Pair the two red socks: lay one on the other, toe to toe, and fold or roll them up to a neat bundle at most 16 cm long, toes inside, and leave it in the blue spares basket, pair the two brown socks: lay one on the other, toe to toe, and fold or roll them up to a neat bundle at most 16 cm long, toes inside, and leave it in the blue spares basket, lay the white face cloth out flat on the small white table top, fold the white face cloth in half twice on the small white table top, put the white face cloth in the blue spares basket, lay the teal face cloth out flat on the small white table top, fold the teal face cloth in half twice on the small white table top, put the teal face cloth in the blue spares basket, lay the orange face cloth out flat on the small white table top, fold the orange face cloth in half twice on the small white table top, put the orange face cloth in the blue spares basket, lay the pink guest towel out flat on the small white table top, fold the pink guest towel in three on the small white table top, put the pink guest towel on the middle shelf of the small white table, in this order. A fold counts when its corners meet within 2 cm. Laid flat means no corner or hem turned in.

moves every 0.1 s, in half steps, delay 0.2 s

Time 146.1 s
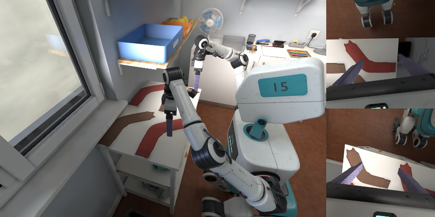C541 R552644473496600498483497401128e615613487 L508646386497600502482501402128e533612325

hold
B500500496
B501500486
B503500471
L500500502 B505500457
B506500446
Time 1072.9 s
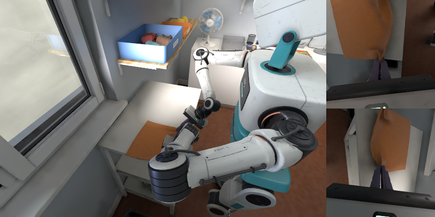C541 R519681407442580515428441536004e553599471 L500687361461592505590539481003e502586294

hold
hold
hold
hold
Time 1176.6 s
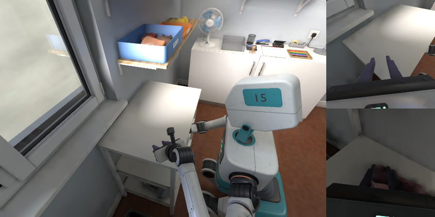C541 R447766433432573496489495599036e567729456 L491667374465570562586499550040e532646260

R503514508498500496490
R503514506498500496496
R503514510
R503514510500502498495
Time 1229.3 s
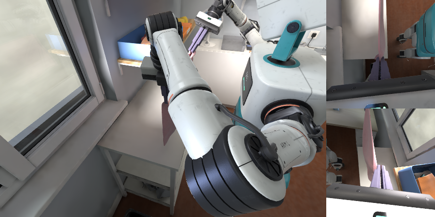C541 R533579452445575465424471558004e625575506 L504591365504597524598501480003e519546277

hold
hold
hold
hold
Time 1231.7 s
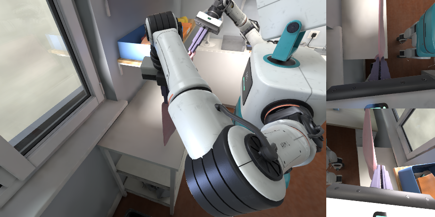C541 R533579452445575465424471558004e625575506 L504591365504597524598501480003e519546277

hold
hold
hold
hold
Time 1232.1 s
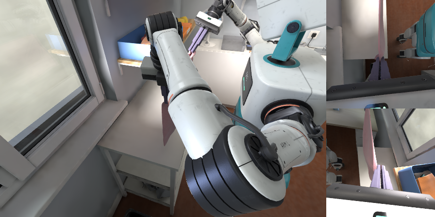C541 R533579452445575465424471558004e625575506 L504591365504597524598501480003e519546277

R500502500 L500502500
R500514500e502512500 L500514500e504510498
R500532500e502530500 L500530500e504528498
R500544500e502542500 L500544500e500542498
R500550500e506542499 L500550500e498546498
R500548500e506542499 L500548498e500544498
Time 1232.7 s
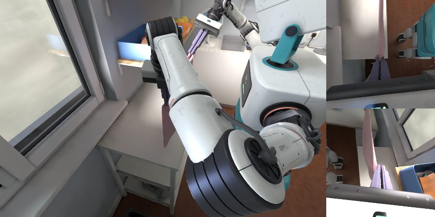C541 R533583452445575465424471558004e626578506 L505594365504597524598501480003e520549277

R502542500e500544500 L500544498e500544498
R500536500e498542500 L500536500e500540500
R500526502e492536501 L500526500e502534502
hold
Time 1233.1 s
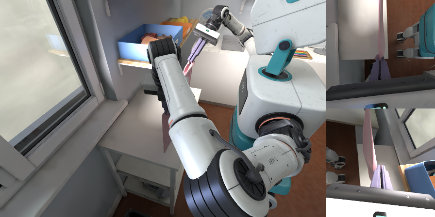C541 R534593452445575465424471558004e626588506 L504605365504597524598501480003e519559276

L500500500
hold
hold
hold
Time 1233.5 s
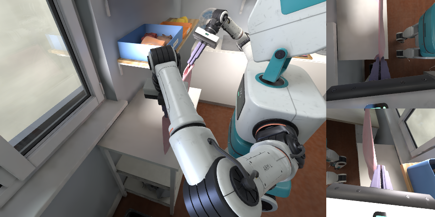C541 R534596452445575465424471558004e625592506 L504608365504597524598501480003e520563277

hold
hold
hold
R500500500500506498500 L500500500500502500500
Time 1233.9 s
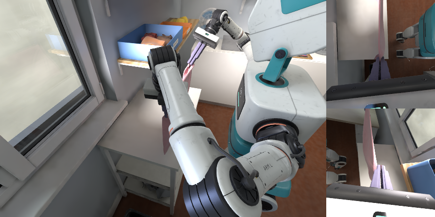C541 R533597452445575465424471558004e625592506 L504608365504597524598501480003e520563277

R498500500499514494500
R498502500495522491500
R498502502493528491500 L500500500498502502500
R498502502493532491500 L500502500
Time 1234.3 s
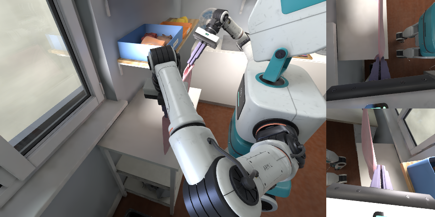C541 R533597452444576467426473562004e625592506 L504608365504597524598501479003e520563277

R498502504493532491500
R500502504493532491500
R500502504491532493500 L498500500
R498502504491532493500
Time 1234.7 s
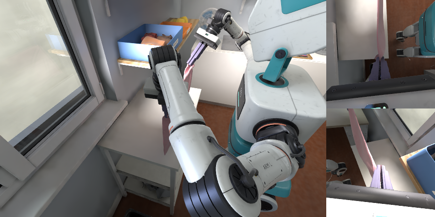C541 R532597453443579476441481579004e623591506 L504609365503597523598502479003e519563277

R498502504491532493500 L500502500498500500500
R498502504491532493500 L500502500
R500502504493532493500
R500500504493532493500
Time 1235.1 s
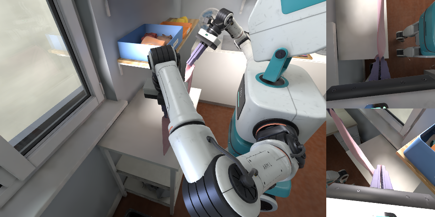C541 R532598454443581485464491593004e620589506 L504609365504597522598501479003e519562278

R500502504490532495500
R500502504490532495500 L500500500498500500500
R501502506490532495500 L500500502
R502504504490532495500e490484497
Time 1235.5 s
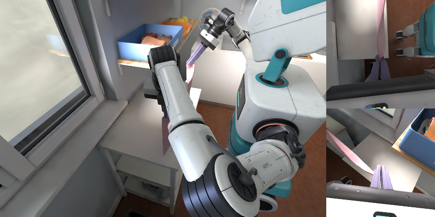C541 R531598455444582493484498599004e617587506 L504609365504597522598501479003e519562278

R502504504490532495500 L500500498
R502500504490532497500 L500500498
R502502504490532497500
R502502504490532497500 L500500500498500502500
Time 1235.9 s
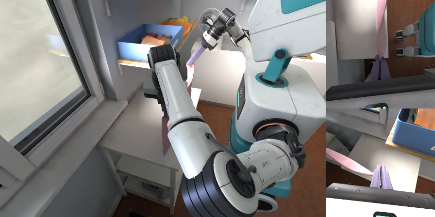C541 R532599456446584500509505599004e614584506 L504609365504598521598501479003e519562278

R501500506492532497500
R501500506492532497500
R502502504490532497500 L500502500
R502504504490532499500
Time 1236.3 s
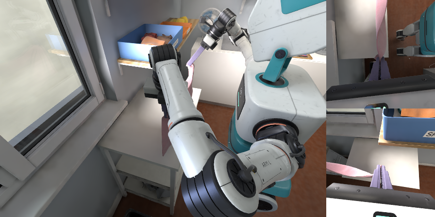C541 R532599458449586508535512593004e609581505 L504609365503598520598502479003e519562279

R502504504490532499500 L500502498
R503502506490532499500 L500502498498500500500
R503502506492532499500
R505502507492532499500
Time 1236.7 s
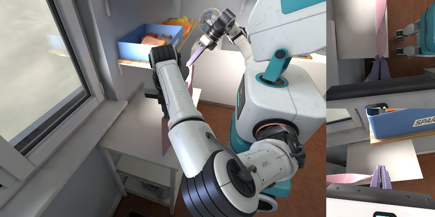C541 R533600459452587513554518582004e606580504 L504609365503598520598502479003e519562278

R505502507490532501500 L498500500
R504500504490532501500e492486495
R504500504492534501500e495478493 L500502500498502500500
R505502507492534501500e501476492
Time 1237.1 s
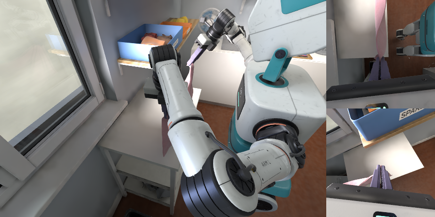C541 R534600460456588518572523565004e604578503 L504609365503598519598501479003e519562279

R505502507492532501500
R503500506492532501500e499480494 L502500498
R503502506492532501500e503474492
R506502505492532503500e507476493
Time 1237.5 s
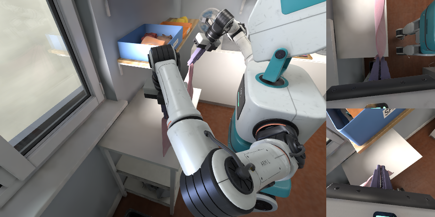C541 R535600462460589523586528543004e603574502 L504610365503598518598501479003e519562279

R506502505492532503500e507476491 L500502500498500500500
R506502505492532503500e507474489
R506500505492532503500e505476490
R504500504494526501500e505476490 L500500500500500502500
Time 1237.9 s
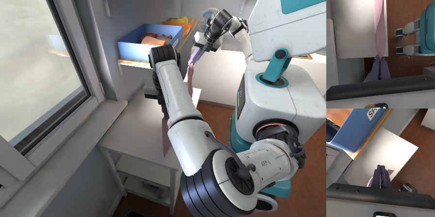C541 R536601463464589527593531519004e604568500 L504610365503598518598501479003e519562279

R502500504496518502500
R502500502498510502500 L498500500
hold
hold
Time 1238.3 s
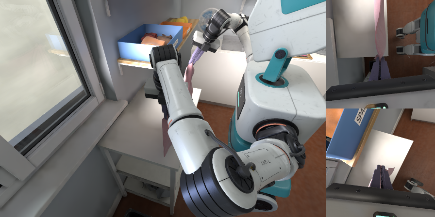C541 R538601464468590529594534499004e605563498 L504610365502598517598502479003e519561280

hold
hold
hold
hold
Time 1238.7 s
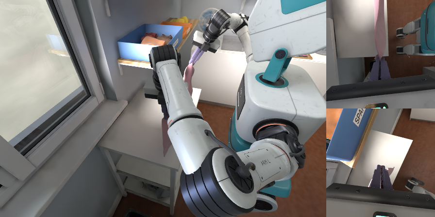C541 R538601464468590529594534498004e605563498 L504610365502598517598502479003e519561280

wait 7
R502504502 L502504500492502501500
R504510504 L504510498481502504500
R507516507498502500500 L505516492473502505500
R509520509 L504518484469502507500
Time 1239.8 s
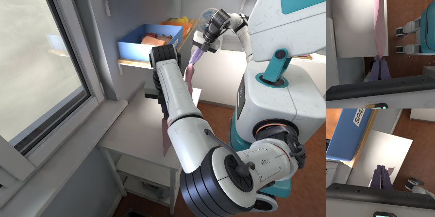C541 R538601464468590529594534498004e605564498 L504611364502599515598501479003e518561281

R509520509498502498500 L502518482467502509500
R509520509498502498500 L502516482467502509500
R509518511498502500500 L503514490467502509500e500472558
R509518511498502500500 L504510496467502509500e501472566
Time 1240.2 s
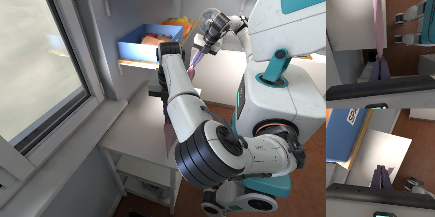C541 R540606466469591528594533497004e607567500 L505615362496600493597502477003e517556290

R511520509496502498500 L506510501467502509500e500476572
R511520507 L508512503469502507500e506474573
R508516505498502500500 L506510503475502505500e511474564
R506510505 L506506503481502506500e513480546
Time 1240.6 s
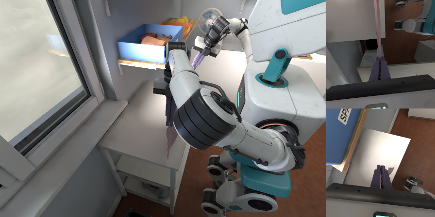C541 R542610468470591527594532495004e610570501 L506617360490594468597502475003e517550305

hold
R500502502
R500500500
hold
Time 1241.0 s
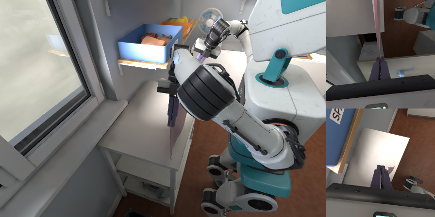C541 R543612469470592527594532495004e612572502 L507619361486588455597503474003e519546315

hold
hold
hold
hold
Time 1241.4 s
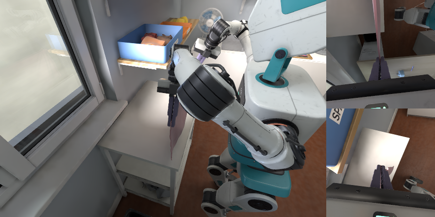C541 R543612469470592527594532495004e612572502 L507619361486588455597502474003e519546315

hold
hold
hold
hold
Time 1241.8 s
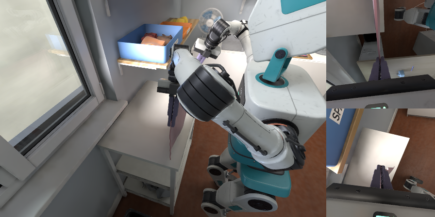C541 R543612469470592527594532495004e612572502 L507619361486588455597502474003e519546315

hold
hold
hold
hold
